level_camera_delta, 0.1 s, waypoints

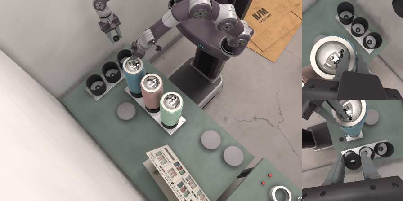R -232 1128 779, 19 95 -24, -78 0 -63, 39. L -142 1189 703, -45 89 7, 17 1 99, 20. Base. Camera 1574, -4 94 35, 100 4 0

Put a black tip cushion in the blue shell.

R500499500501500501490 L500494499500499500504 B500500500
